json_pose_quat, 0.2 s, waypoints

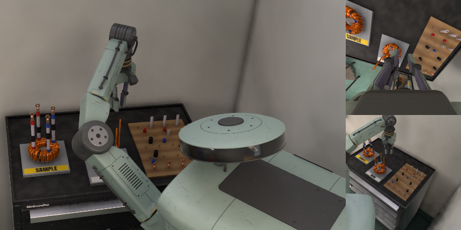R 657 -252 198, 1 -1 -100, -34 -94 0, 22. Base. Camera -288 1022 1244, 41 -72 -56, -83 -56 10
{"arm": {"position": [0.657, -0.252, 0.198], "rotation": [0.002, 0.985, -0.170, 0.005], "gripper": 0.022}, "base": [0.000, 0.000, 0.000]}

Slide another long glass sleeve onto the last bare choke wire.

{"arm": {"position": [0.650, -0.302, 0.175], "rotation": [0.004, 0.985, -0.174, 0.010]}}
